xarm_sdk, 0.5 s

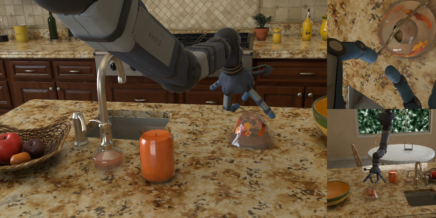R 648 -200 1042, 49 -15 -86, -66 57 -48, 22, tips 0 -19 133, 115 0 129, 0 19 132, -115 0 129. Base. Camera -435 -234 1411, 91 24 -33, 24 -97 -5
arm.set_servo_cartesian([647.6, -200.2, 1041.6, -150.7, 10.7, -125.0])
arm.set_gripper_position(123)
arm.move_thumb(0.0, -18.9, 132.6)
arm.move_index(114.9, -0.1, 128.9)
arm.move_middle(0.0, 18.7, 132.2)
arm.move_ring(-114.9, -0.1, 128.9)
base.move(0.0, 0.0, 0.0)

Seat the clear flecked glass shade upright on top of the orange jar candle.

arm.set_servo_cartesian([663.9, -205.5, 1015.3, -150.5, 10.7, -125.1])
arm.move_thumb(0.0, -18.9, 132.7)
arm.move_index(115.2, -0.1, 129.2)
arm.move_middle(0.0, 19.0, 132.4)
arm.move_ring(-115.2, -0.1, 129.2)
